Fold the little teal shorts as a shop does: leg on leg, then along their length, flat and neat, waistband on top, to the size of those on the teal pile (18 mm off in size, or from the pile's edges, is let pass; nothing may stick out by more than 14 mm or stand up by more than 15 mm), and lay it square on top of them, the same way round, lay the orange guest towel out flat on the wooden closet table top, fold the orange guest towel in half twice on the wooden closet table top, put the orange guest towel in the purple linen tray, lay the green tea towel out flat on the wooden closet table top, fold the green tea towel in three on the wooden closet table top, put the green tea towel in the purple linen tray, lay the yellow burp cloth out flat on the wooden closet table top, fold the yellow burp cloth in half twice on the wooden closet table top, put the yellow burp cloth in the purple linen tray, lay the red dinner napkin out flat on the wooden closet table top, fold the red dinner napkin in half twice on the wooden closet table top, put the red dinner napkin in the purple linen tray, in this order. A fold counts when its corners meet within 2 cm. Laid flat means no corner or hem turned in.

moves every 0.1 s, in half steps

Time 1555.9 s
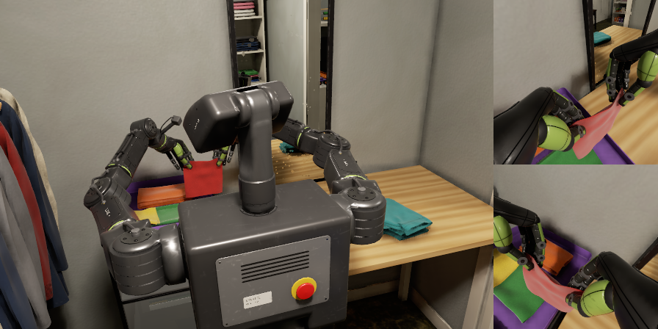C523 R464629555461590480455501589002t515537625i521554626m504554625r487547622l472549609e552601493 L440628549544590497494500400000t518458623i524444626m503447625r488452621l473449610e405608454

B529544506
Rt501512496 B524538505
Rt501514496i499492497 B519530504
Rt501516494i499491496m500496498 B514522503
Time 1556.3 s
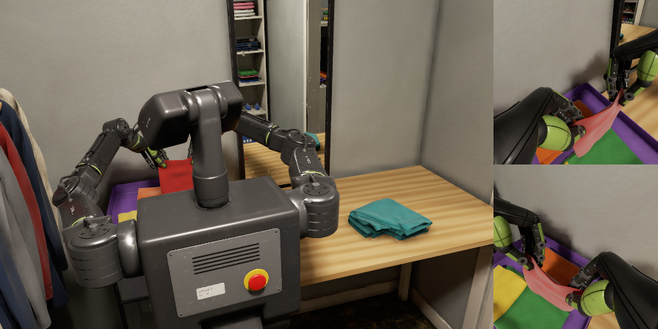C523 R443629560461590479454501589002t515537625i521554626m504554625r487547622l472549609e532601500 L418629554545589498495500400000t518458623i524444626m503447625r488452621l473449610e385608459

Rt501517494i499490496m501495498 B509514502
Rt502519493i499489496
Rt502519493
Ri500488496m500495498
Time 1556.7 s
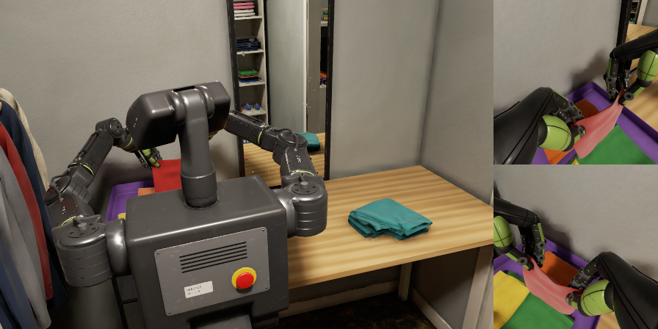C523 R439628561461590479453501588001t515538625i520554626m505554625r487547622l472549609e528601502 L414628555544590498496500400000t518458623i524443626m503447625r488452621l473449610e381608460

hold
Rt501517494i500489496
Rt501512496i499492497m500496498
Rt500510497i498493498m500497499
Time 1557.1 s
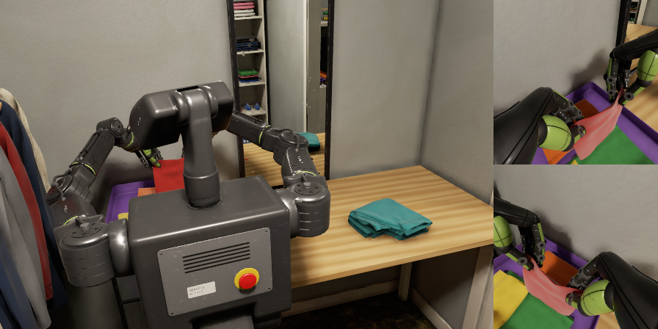C523 R439628561461590479453501589001t515538625i522554626m504554626r487547622l472549609e527601501 L414628555544590498496500400000t518458623i524444626m503447625r488452621l473449610e381608460

hold
hold
Rm500496498
R500498497t501511497i500492497
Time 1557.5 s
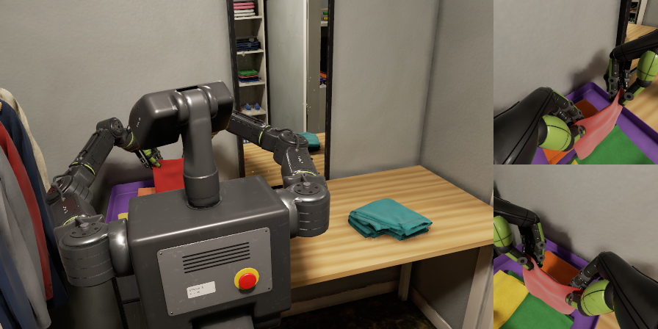C523 R439628561461590479453501589002t515538625i521554627m504554626r487547622l472549609e527601501 L414628555544590498496500400000t518458623i524444626m503447625r488452621l473449610e381608460

L500498497
hold
hold
hold
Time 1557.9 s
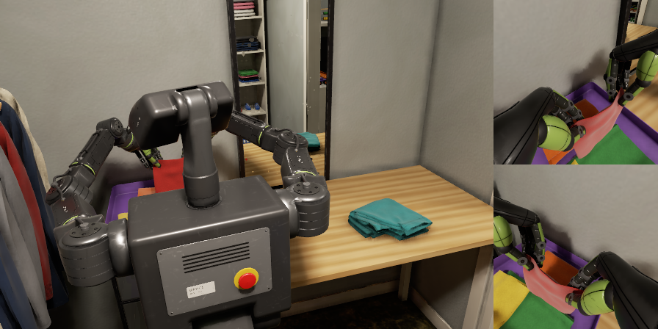C523 R439629561461590479453501589001t515538625i522554627m504554626r487547622l472549609e527601501 L414628555544590498496500400000t518458623i524444626m503447625r488452621l473449610e381608460

hold
hold
hold
hold
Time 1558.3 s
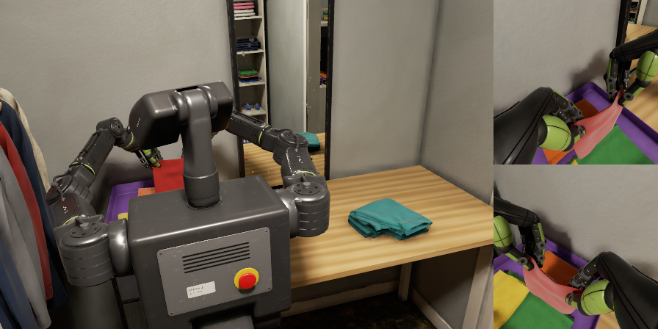C523 R439629561461590479453501589001t515538625i522554627m504554626r487547622l472549609e527601501 L414628555544590498496500400000t518458623i524444626m503447625r488452621l473449610e381608460

hold
R503502498503502500500 L502500499503502500500
R503506498503504500500 L502506503503504500500
R503512500506506501500 L501512509506506501500
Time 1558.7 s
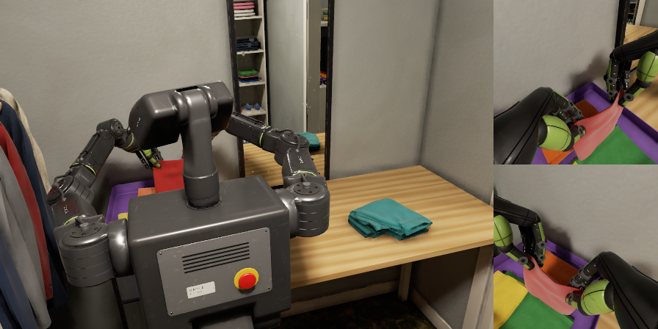C523 R439630561460590481455499589001t515538625i522554627m504554626r487547622l472549609e528602501 L414630556544590498494501400000t518458623i524444626m503447625r488452621l473449610e381609460

R504514502508506501500 L503514510507508502500
R504516502508506501500 L503516510507508502500
R503516500507508500500 L503514510508508501500
R502516499507508500500 L501516509508508501500
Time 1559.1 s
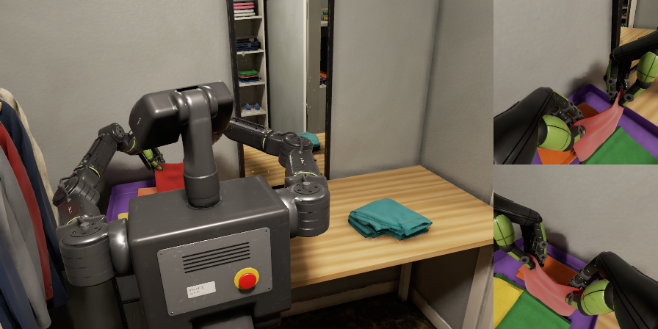C523 R439634563459591488460494591001t515538625i522554627m504554626r487547622l472549609e531603501 L415633559543590501487507401000t518458623i524444626m503447625r488452621l473449610e384610461

R502518499508508501500 L500516507508506501500
R501518502508506501500 L503518508508506501500
R501518502508506501500 L504518505510506500500
R500518500510506500500 L504516505510506500500
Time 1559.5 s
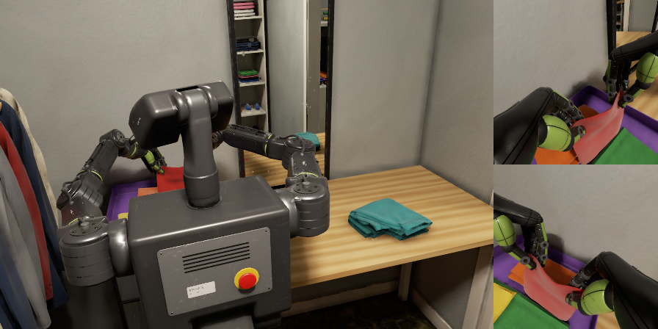C523 R440638564458591496465488593001t515538625i522554627m504554626r487547622l472549609e533606501 L415638561542591504483513402000t518458623i524444626m503447625r488452621l473449610e386613462

R502518499510506500500 L500516503510506500500
R500516497508504501500 L502516499508506501500
R502516496508504501500 L499516496508504501500
R503516490508502501500 L502514493508502501500
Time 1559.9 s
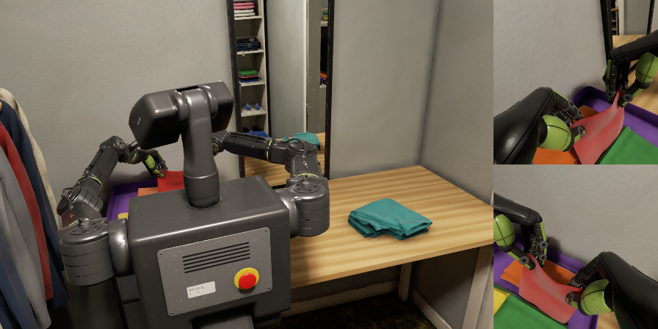C523 R440642564458590504468481593001t515538625i522554627m504554626r487547622l472549609e535608501 L415642562542590509479519404000t518458623i524444626m503447625r488453621l473449610e385617461

R505514486508500501500e512506499 L503514488508500501500
R507512485506500501500 L503514483507498500500
R505510484506498501500 L503512480504498499500
R504512482 L503510480504498499500
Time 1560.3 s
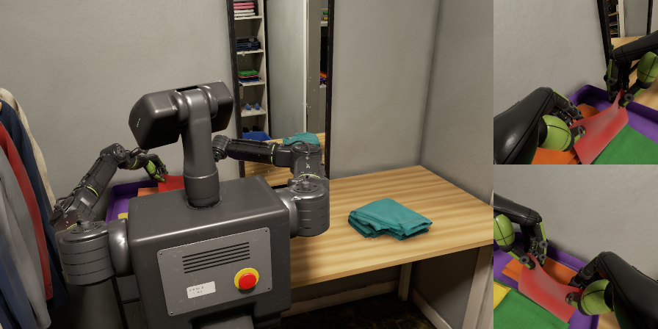C523 R441645561457590507467477592001t515538625i522554627m504554626r487547622l472549609e538610501 L416645559542590513480523405000t518458623i524444626m503447625r488453621l473449610e381622457

R504508482503498500500 L506508481504498499500
R504506482504496499500 L505508479503496500500
R504506482 L504506475503496500500
R505506479503496500500 L504506475503498500500
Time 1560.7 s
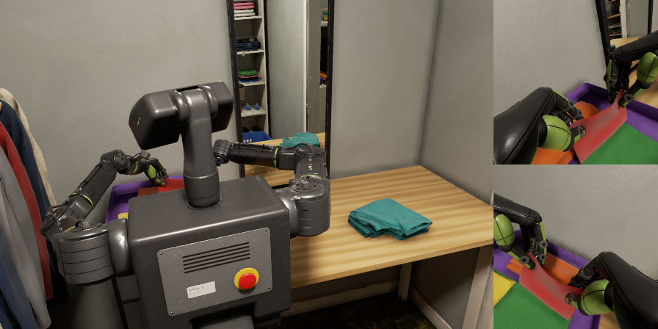C523 R441647558457590508465475590001t515538625i522555627m504554626r487547622l472549609e541611500 L416647555541590517482526405000t518458623i524444626m503447625r488452621l473449610e376626453

R505508479503496500500 L504506475503498500500
R505508479506496501500 L505508476506496501500e480510480
R505508479506496501500 L505508476506496501500
R506510478504496499500 L506510474504496499500
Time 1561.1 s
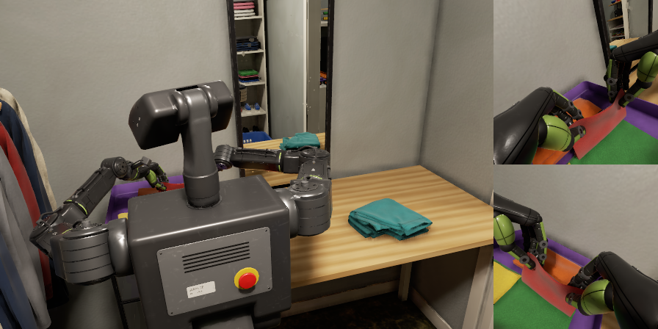C523 R442649554456589510463471588001t515538625i522555627m504554626r487547622l472549609e544613499 L417649551540589521485529405000t518458623i524444626m503447625r488452621l473449610e371629448

R505510479503496500500 L507510472504496499500
R503508483503496500500 L506508478503496500500
R502504489503496500500 L505504484503498500500
R501502492
